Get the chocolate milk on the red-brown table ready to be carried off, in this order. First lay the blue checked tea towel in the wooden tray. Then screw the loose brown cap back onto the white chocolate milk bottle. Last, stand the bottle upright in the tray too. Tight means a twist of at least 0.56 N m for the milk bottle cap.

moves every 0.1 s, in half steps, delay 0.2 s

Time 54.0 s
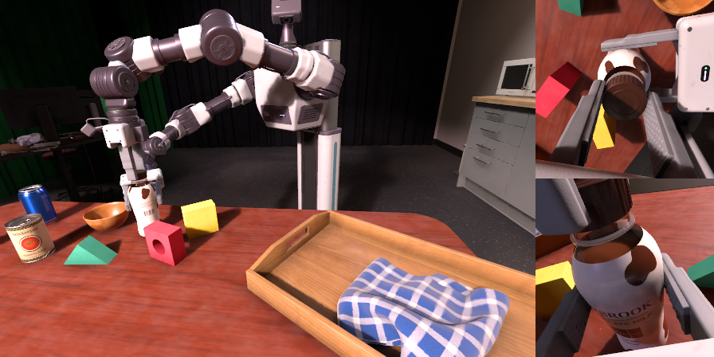C521 R415567395540523411409500459064e411529516 L412552401499600500510500600040e473469423

L505500503500608500500e492510509
L505498503500608500500
L505498503500600500512e499496504
L505498503500564500500
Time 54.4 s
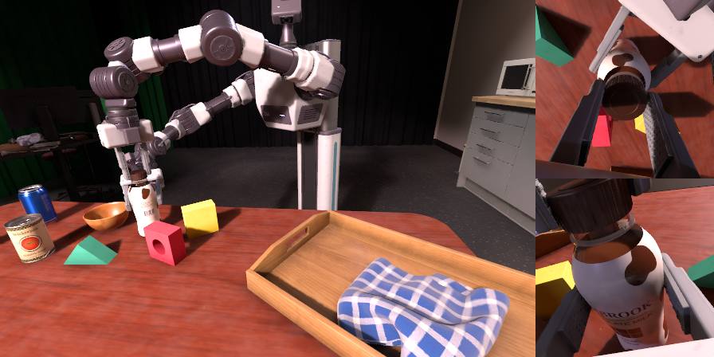C521 R415567395540523411409500459064e411529516 L412552401500600501579500562040e473469423

L505498503500524500500
hold
L504500501500492500500
L504500501500454500500
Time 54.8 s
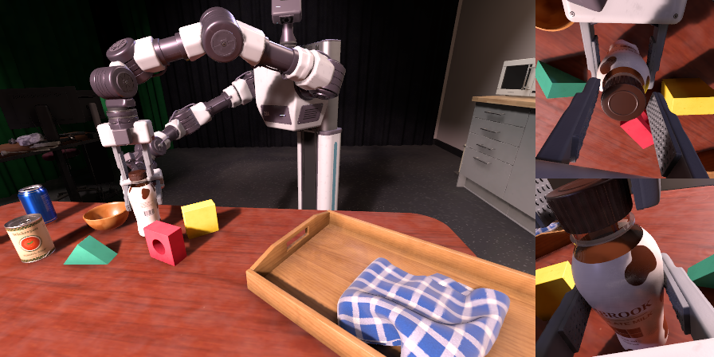C521 R415567395540523411409500459064e411529516 L412552402500600500598500518052e473467424

L502498501500414500500
L502498501500394500500
L505500503500390500500
L507500502498390501500e490524507
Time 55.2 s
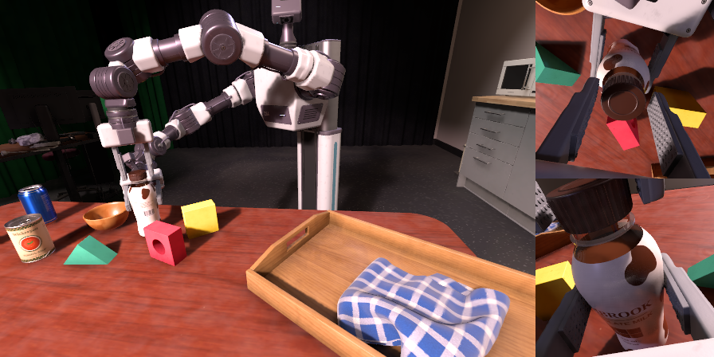C521 R415567395540523411409500459064e411529516 L412552401500600501587500549052e472469424

L507500502498392501500e495512504
L507500502500392500500e495510504
L507500502500390500500e495508505
L505500503500390500500e495508505
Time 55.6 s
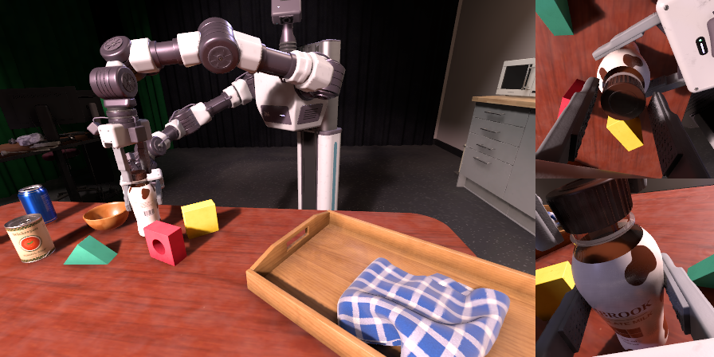C521 R415567395540523411409500459064e411529516 L412552402500600500525500597052e471473424

L505498503500390500500e495508505
L506498500500390500500e495506505
L506500500500390500500e497506503
L505500503500390500500e495508505
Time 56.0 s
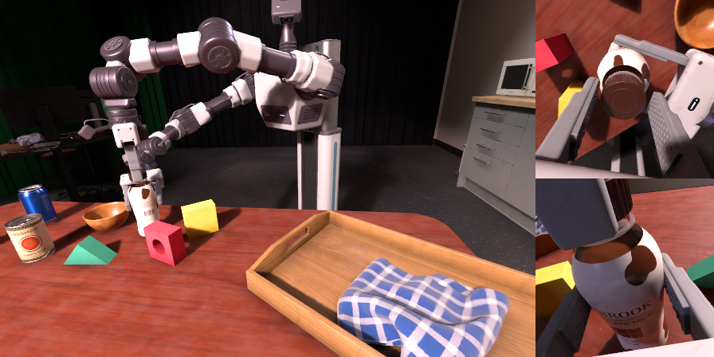C521 R415567395540523411409500459064e411529516 L412552402500600500438500579052e471473425

L505498503500392500500e493512506
L505498503498390501500e493512506
L505500503498388501500e493512506
L507500502500390500500e495508505
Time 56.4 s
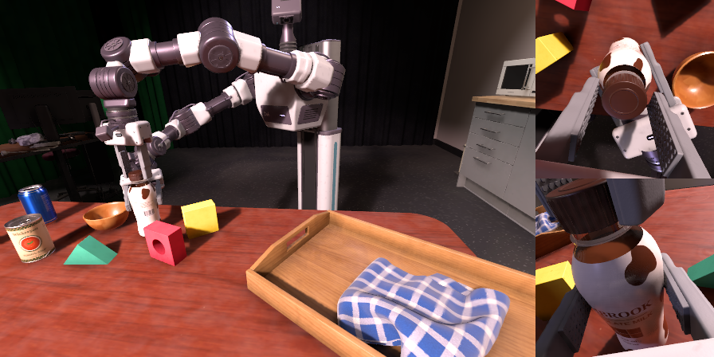C521 R415567395540523411409500459064e411529516 L412552401500600500400500509052e471473425

L507500502500392500500e495508505
L507500502500392500500e495506505
L505500503501392502500e495506505
L505498503501390502500e495512504
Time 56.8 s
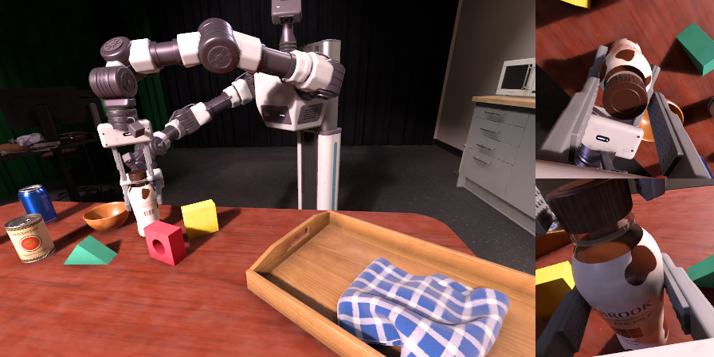C521 R415567395540523411409500459064e411529516 L412552401500600500419500441052e470473425

L507498502500388500500e494508508
L507500502500390500500e495506505
L507500502500390500500e495508505
L505500503500390500500e495512504
